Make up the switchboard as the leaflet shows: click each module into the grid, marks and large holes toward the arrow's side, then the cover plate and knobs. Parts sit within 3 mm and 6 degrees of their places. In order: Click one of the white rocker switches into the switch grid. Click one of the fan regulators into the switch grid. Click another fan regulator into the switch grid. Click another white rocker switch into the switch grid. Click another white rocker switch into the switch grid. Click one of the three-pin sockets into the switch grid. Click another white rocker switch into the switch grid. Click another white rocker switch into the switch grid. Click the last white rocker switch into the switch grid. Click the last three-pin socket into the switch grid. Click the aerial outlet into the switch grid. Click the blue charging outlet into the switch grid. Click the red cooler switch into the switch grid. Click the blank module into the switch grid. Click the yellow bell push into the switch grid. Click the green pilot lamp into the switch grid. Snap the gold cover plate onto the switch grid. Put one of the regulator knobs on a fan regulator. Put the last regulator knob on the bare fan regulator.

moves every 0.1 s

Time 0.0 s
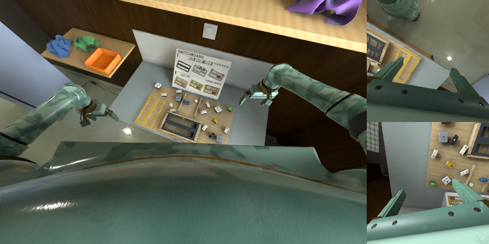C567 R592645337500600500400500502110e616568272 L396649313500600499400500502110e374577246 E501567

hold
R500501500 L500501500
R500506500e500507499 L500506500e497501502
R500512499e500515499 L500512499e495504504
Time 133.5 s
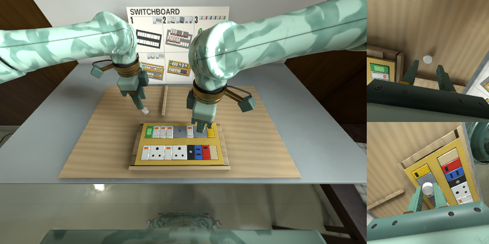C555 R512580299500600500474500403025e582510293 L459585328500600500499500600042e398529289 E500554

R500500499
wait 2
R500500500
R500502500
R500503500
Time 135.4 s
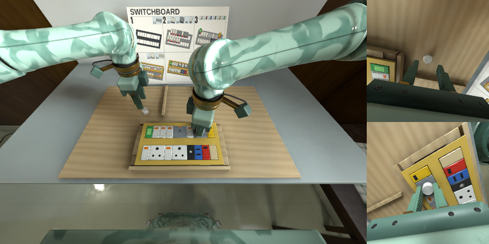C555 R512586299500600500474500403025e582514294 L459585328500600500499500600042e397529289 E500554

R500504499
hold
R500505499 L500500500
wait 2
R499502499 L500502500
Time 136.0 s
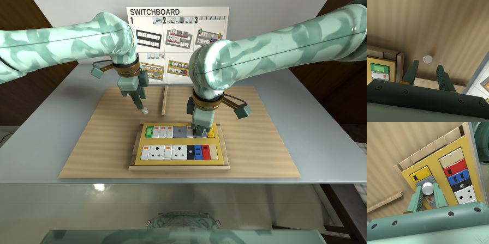C555 R512586300500600501474501403025e582514295 L459585328500600500499500600042e397529289 E500554

R499500499 L499505500
R499499499 L499510500
L499513499
L499515499
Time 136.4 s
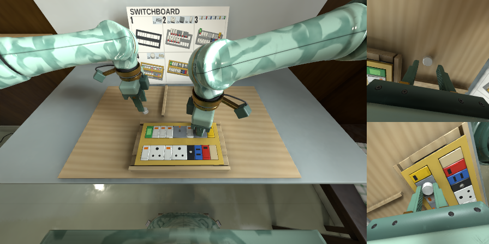C555 R512586299500600500474500403025e582514294 L459589328500600500499500600042e397532289 E500554

L500516500
L500514499
L500510499
L500506499
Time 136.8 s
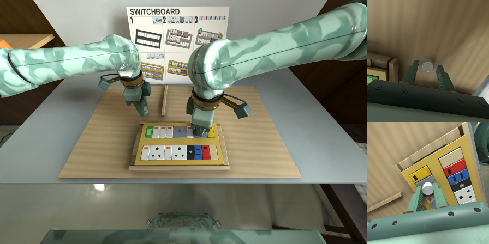C555 R512586299500600500474500403025e582514294 L458595328500600500499500600042e397535289 E500554

R500499500500500500514 L500504500500500500473
R500499500500500500510
hold
R500500499
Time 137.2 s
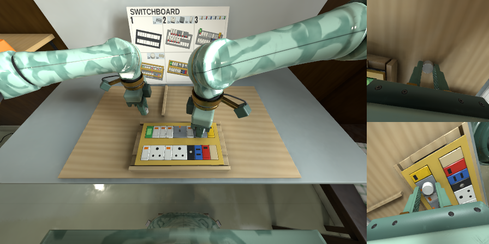C555 R512586299500600500474500403035e582514294 L459597328500600500499500600025e397536290 E500554

R501499499 L501498499
R505492500 L503493496
R511484502 L508488493
R525479504 L517484485
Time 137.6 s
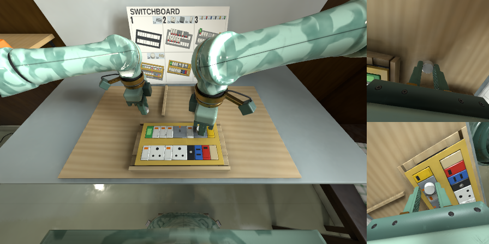C555 R514582300500600500474500403035e584512293 L460594327500600500499500600025e398534290 E500554

R540477507500500500525 L527482478
R552479509 L535481472
R557483510499500500500 L540482467
R556486510 L542484465
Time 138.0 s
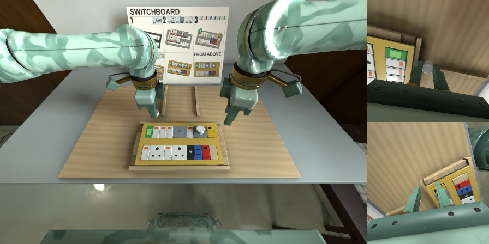C555 R535574304499600500474500403035e604511282 L475586315500600501499499600025e406527293 E500554

R549490508 L541486466
R537493506 L537489469
R524496504 L531493474
R511498502 L522497481
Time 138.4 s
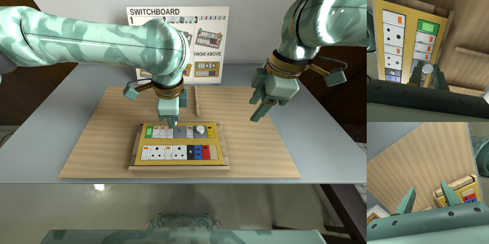C555 R551570307499600500474500403060e615513272 L491581302499600500499500600025e419520297 E500554

L514500488
L507500494e506504502
hold
hold
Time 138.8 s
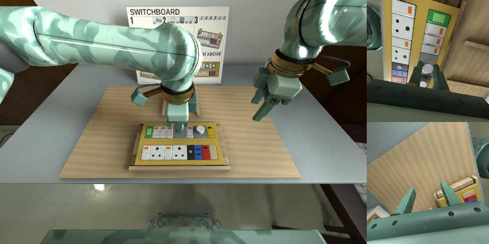C555 R552570307500600500474500403060e615513272 L495582299500600500499500600025e423520298 E500554

hold
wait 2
L500501499
L499502499
L499503499
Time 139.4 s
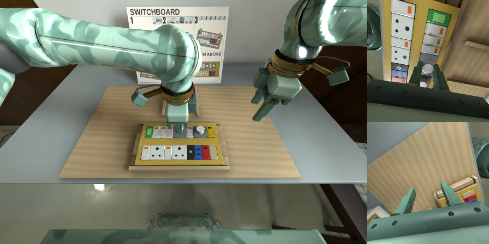C555 R552570307500600500474500403060e615513272 L495582299500600500499500600025e422521298 E500554

L499503500
L500504500
L500504500
L500504499
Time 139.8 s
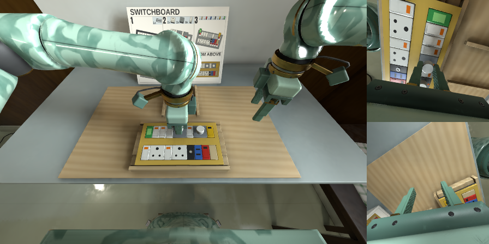C555 R552570307500600500474500403060e615513272 L495584299500600500499500600025e422522298 E500554

L500504499
L500504499
L500504499
L499503499
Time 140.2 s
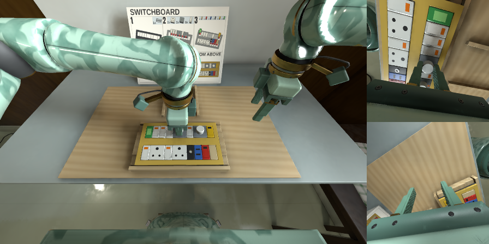C555 R552571307500600500474500403060e615513272 L495586299500600500499500600025e422523298 E500554

hold
hold
L499502500
L499504500
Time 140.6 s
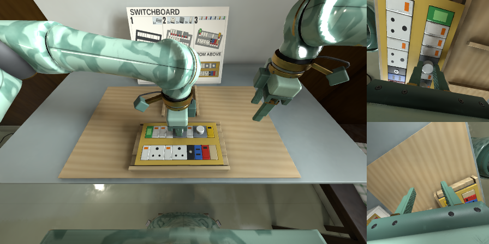C555 R552570307500600500474500403060e615513272 L495587299500600500499500600025e422524298 E500554

L499504499
L499504499
hold
hold
L498504499
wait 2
L498502499
L498501499
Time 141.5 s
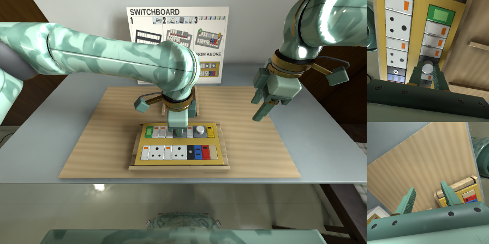C555 R552571307500600500474500403060e615513272 L495587299500600500499500600025e422524298 E500554

hold
L498501499500500500515
L498501499500500500510
hold
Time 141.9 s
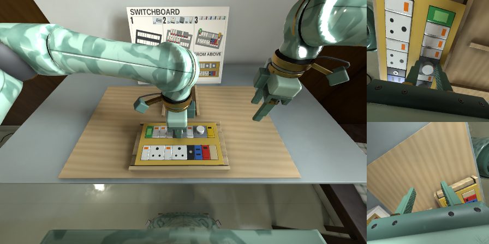C555 R552570307500600500474500403060e615513272 L494588299500600500499500600035e422525298 E500554

L500499500
L501498500
L503493500
L507489499
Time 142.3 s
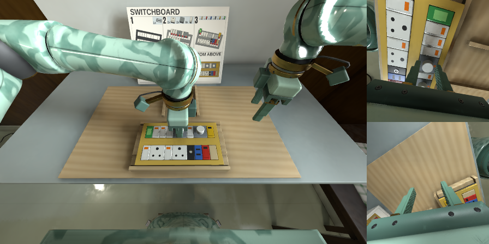C555 R552570307500600500474500403060e615513272 L495586299500600500499500600035e423524298 E500554

L517486499
L526486499
L530491500
L530496499500500500465
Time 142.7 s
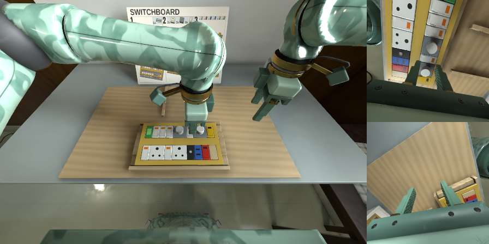C555 R552570307500600500474500403060e615513272 L507581299500600500499500600035e433520299 E500554

L523501499
L513505499
L505504500
hold
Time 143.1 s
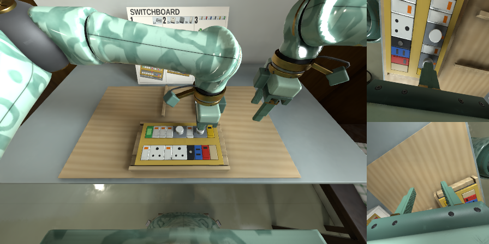C555 R552570307500600500474500403060e615513272 L512583299500600500499500600000e440520299 E500554

hold
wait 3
L500500499
L500501499
L500503499
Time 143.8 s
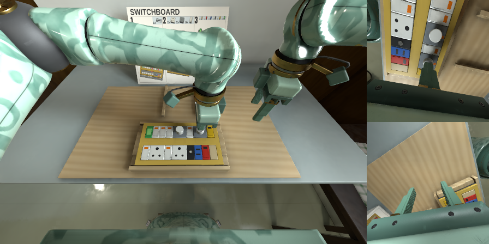C555 R552570307500600500474500403060e615513272 L512583299500600500499500600000e439521299 E500554

L500504500
L500504500
L500504499
L499505499
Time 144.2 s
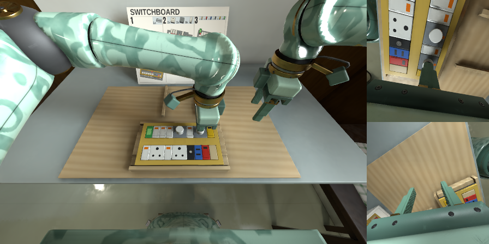C555 R552570307500600500474500403060e615513272 L512585299500600500499500600000e440522300 E500554

L499506499
L499509499
L500511499
L500500500
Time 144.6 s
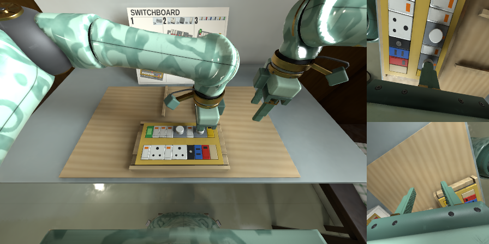C555 R552571308500600500474500403060e615513273 L512585300500600501499499600000e440522300 E500554

hold
hold
hold
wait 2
L499499499
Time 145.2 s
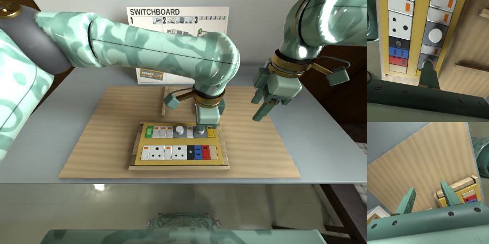C555 R552570307500600500474500403060e615513272 L512584299500600500499500600000e440522299 E500554

L498497499
L493494500
L485490501
L472488502
